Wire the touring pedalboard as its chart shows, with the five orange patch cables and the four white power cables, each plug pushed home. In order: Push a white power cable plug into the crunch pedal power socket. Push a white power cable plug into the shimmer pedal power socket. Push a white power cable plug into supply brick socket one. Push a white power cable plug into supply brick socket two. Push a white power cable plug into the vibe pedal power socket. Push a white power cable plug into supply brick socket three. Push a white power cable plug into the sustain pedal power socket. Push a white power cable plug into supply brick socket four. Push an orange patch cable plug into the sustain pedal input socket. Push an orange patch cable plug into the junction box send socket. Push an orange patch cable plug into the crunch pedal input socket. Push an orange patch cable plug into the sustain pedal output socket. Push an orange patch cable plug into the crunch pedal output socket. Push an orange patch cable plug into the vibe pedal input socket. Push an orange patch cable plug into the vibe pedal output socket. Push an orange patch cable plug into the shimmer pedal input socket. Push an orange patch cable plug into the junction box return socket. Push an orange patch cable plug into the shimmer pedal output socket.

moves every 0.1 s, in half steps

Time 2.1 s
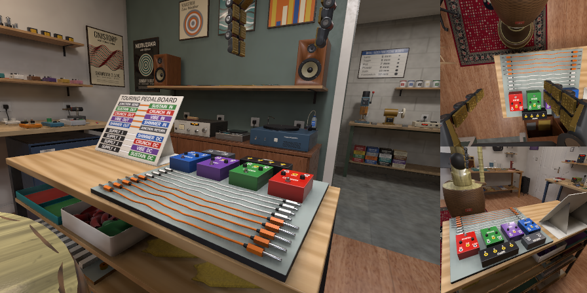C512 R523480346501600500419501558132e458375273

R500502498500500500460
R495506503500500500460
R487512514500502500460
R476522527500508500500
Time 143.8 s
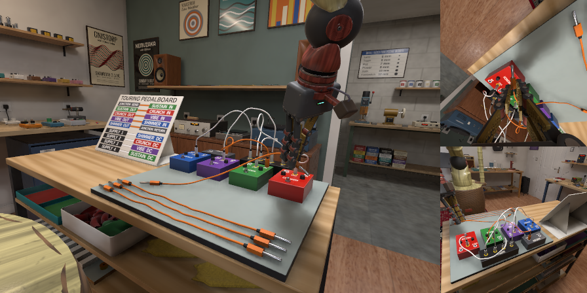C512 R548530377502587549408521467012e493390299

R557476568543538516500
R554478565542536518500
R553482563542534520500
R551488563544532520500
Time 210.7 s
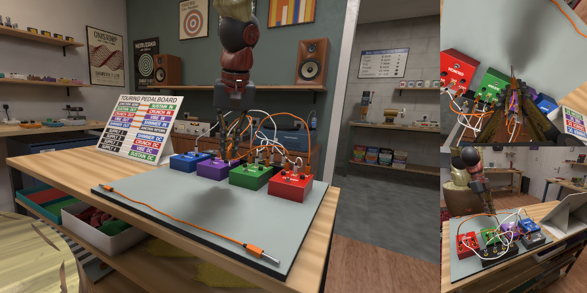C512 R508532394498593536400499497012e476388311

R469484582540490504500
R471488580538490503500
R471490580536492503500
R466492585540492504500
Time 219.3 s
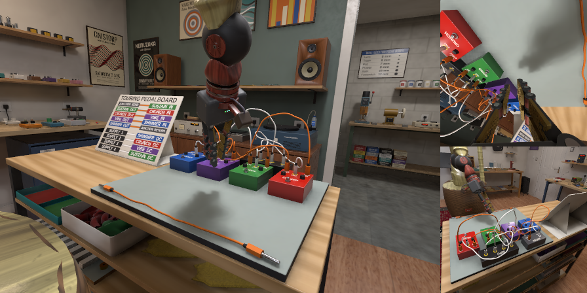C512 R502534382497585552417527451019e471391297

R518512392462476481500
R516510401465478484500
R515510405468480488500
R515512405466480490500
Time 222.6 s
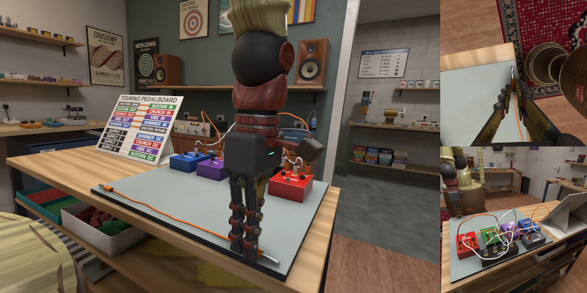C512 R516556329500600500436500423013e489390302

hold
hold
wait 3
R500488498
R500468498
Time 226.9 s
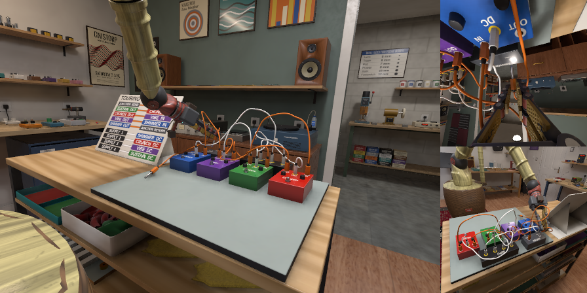C512 R497534465571547553440499580013e447428353

Re500502516
hold
hold
R503502495
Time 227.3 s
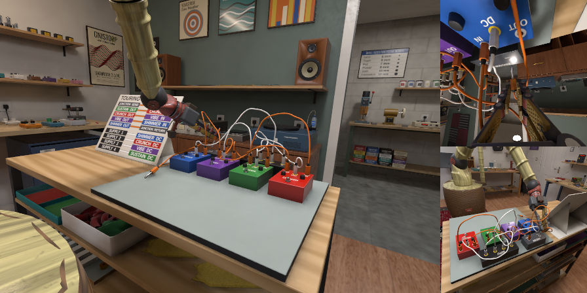C512 R498534465571547553440499580013e447427354

R501500496
hold
hold
R502506500
R502512500
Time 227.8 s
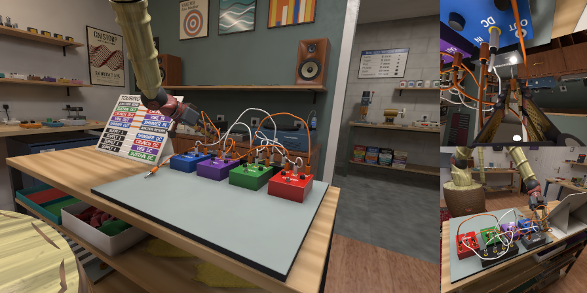C512 R498534465571547553440499580013e447428354

R500514500
R500512498
R499510496
R499510496
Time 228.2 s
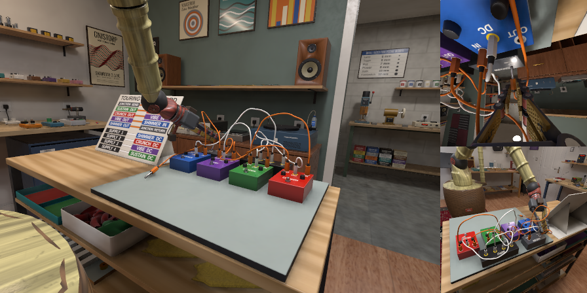C512 R498537466571547553440500580013e447430355

R500510498
R499510496
R496510493
R491504490
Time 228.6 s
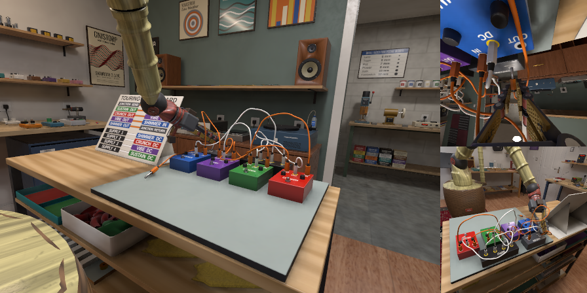C512 R497538466571547553440499580013e447431356

R484500486
R479500483
R480502480
R483504484
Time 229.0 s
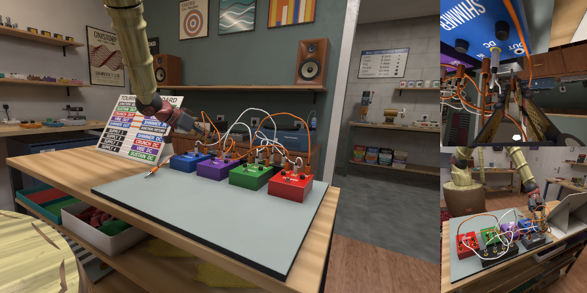C512 R494538463571546553440499580013e445429355

R489504488
hold
R501504496
R504506499
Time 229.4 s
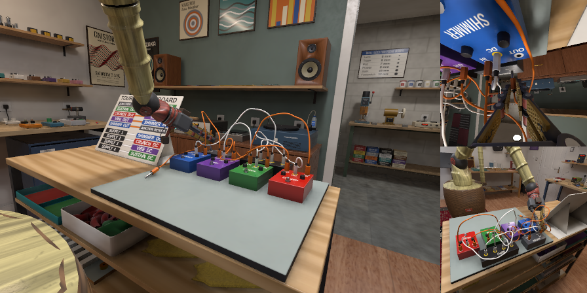C512 R492538462571546553440499580013e444429354

hold
hold
hold
R501514498
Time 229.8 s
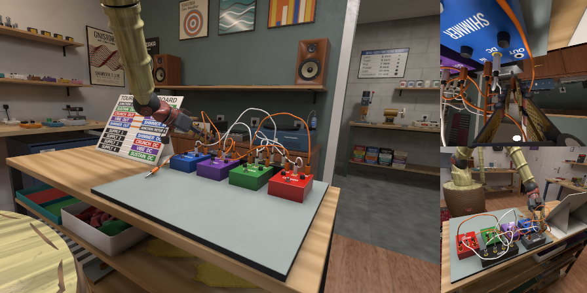C512 R493539462571547553440500580013e445429355

R500524498
R499532496
R499532496
R499540496499500502500
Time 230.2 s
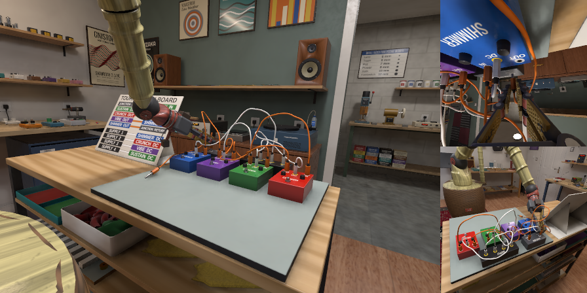C512 R493541462572545553441499580013e444432356

R499544496
R499536496
R499520496
R499512496
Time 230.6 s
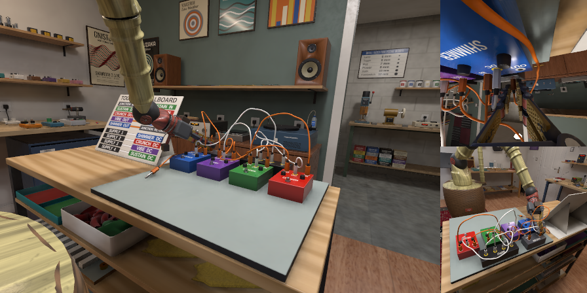C512 R493544462572545553441499581012e444434357

R499504496
R499498496
R497494497
hold
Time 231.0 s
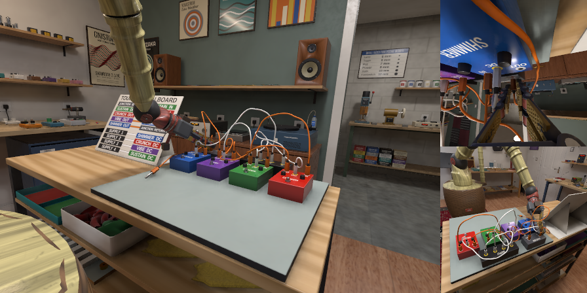C512 R493544462571546553441499581012e444433356

R497494497
hold
hold
R497494497500500500515
R497494497500500500506
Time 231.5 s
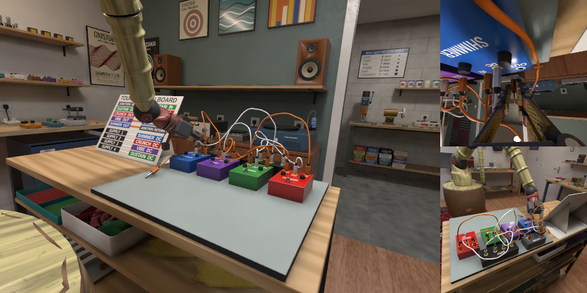C512 R493544462571547553441499581012e444433356

hold
hold
hold
hold
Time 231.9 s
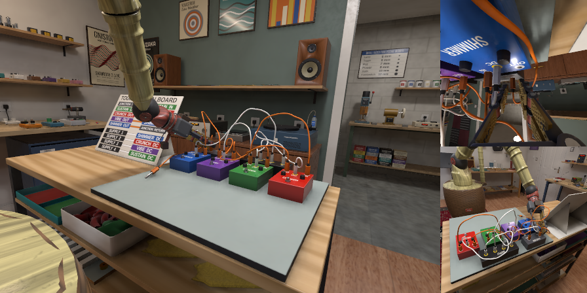C512 R492543462571547553441499581024e444432356

hold
hold
R496494493
R485486483
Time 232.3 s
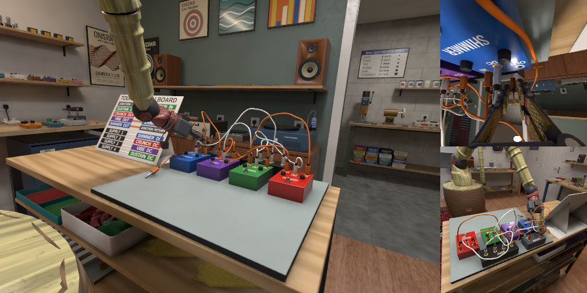C512 R492542461571547553441499581019e444432356

R473472476
R465460470
R463450468497500503506
R466444472488500509500
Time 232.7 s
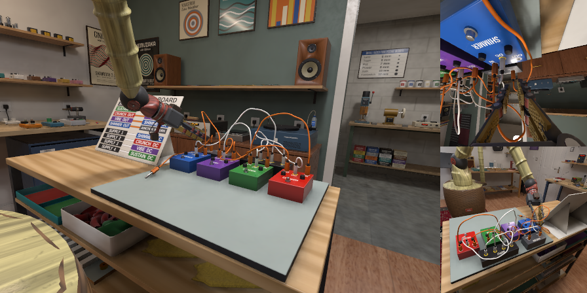C512 R484533455570548552440500580019e441423350

R471440474477498516500
R472444472467498525500
R469454467462496530500
R465470459461494535500
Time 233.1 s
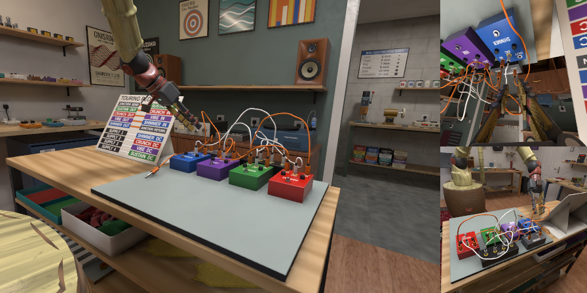C512 R478523450560568542438507578024e441409341

R464494449462492537500
R465514445462490537500
R471530443464490538500
R475540444465490540500
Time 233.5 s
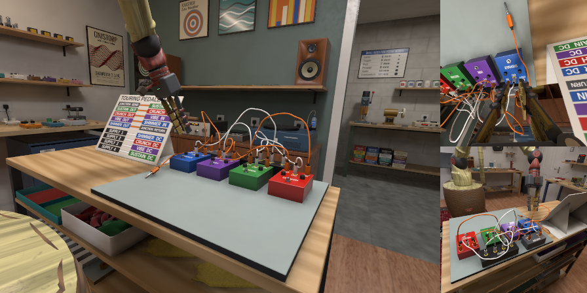C512 R470526438534591522430510571025e446403337

R476542446467490541500
R474544447470488543500
R477542450475490538500
R481538457481492530500
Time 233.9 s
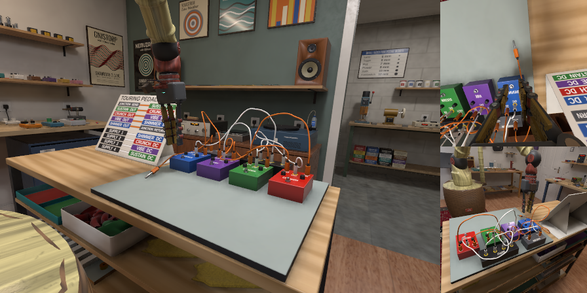C512 R466534428507600504423504563025e452405340

R485530465488494519500
R491520473
R496510485499500504500
R498506490
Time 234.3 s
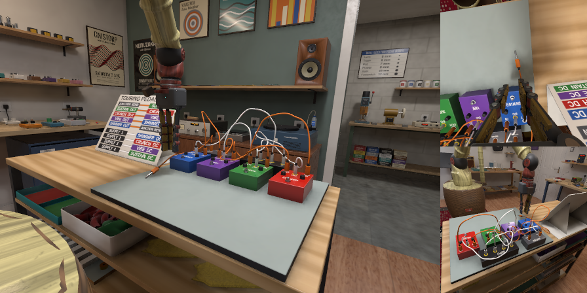C512 R464538424501600500421501562025e454406340

hold
hold
hold
hold
R492510492500496500500
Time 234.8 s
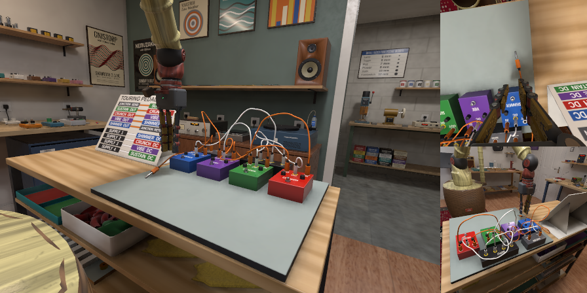C512 R464538423501600500422501562025e454406340

R481522488500492500500
R469534485500486500500
R465540484502480500500
R466548482500478500500
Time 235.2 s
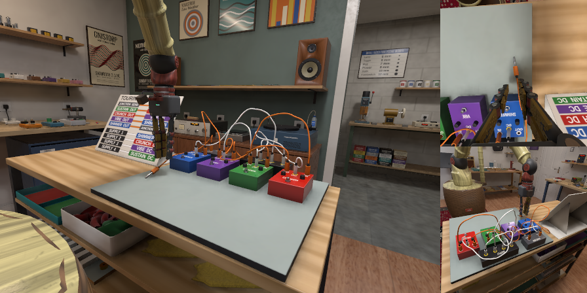C512 R459543421501600500417501556025e452408342

R471552485500480500500
R485548489
R496540493
R501528496
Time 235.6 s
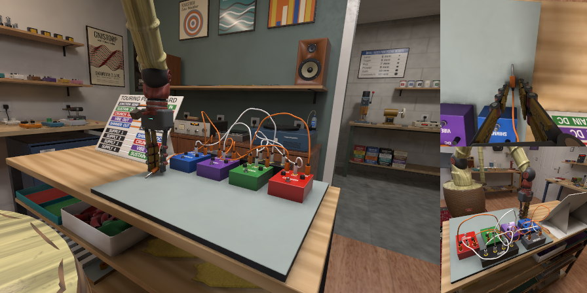C512 R454555419501600500411501546025e450412345

R501518496
hold
R500510498500498500500
R500510498500498500490
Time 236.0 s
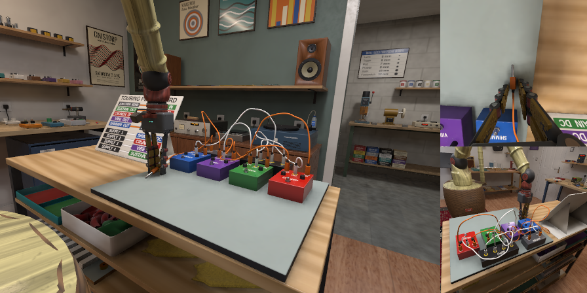C512 R454556419501600500411501546024e450413346

R500510498500500500490
R501510496500500500490
hold
hold
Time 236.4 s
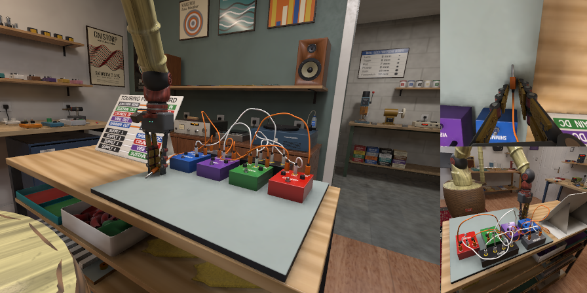C512 R454556419501600500411501546021e450413346

hold
R501508496500500500482
R501508496
hold
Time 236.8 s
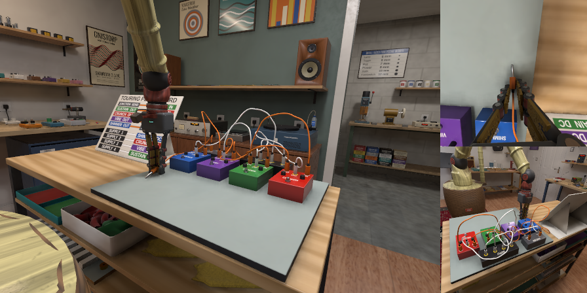C512 R454556419501600500411500545015e450413346

hold
hold
hold
hold
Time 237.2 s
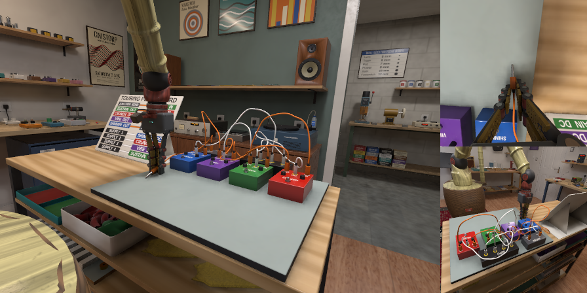C512 R454556419501600500411501546012e450413346

hold
hold
hold
R501486496
R501464496
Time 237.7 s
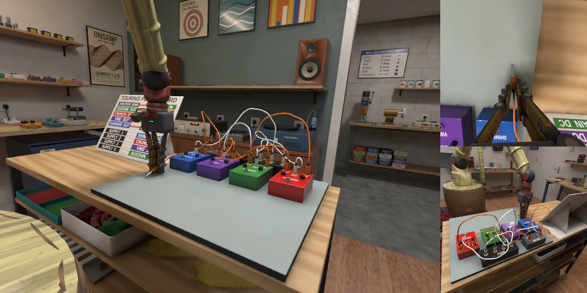C512 R454554419501600500411501546011e450413346

R504438501503502497500
R507424504504504493500
R517422525511512479500
R526432545518520464500
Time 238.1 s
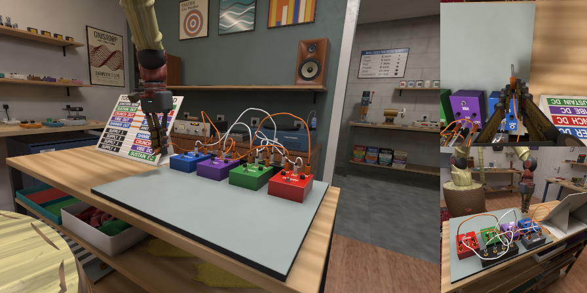C512 R457539423511599506414507551011e448405339

R533450558523524459500
R535460565528524458500
R537466565533524459500
R535468565535522460500
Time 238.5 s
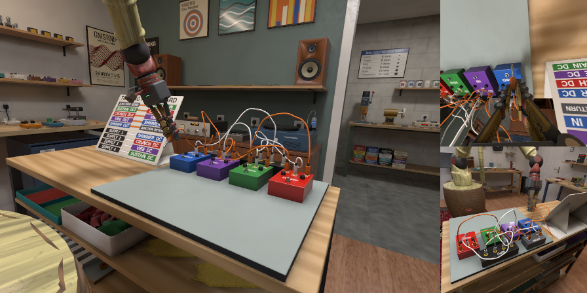C512 R463531435538591518427517566011e442405339

R532470562538520463500
R532472560542518464500
R531478556545516466500
R534484551545514468500
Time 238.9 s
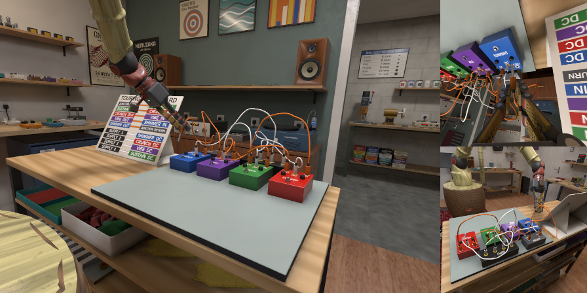C512 R471525450564567536443511581011e436411343

R540496543544510470500
R545514532539508475500
R538530519527504485500
R525538510515502492500
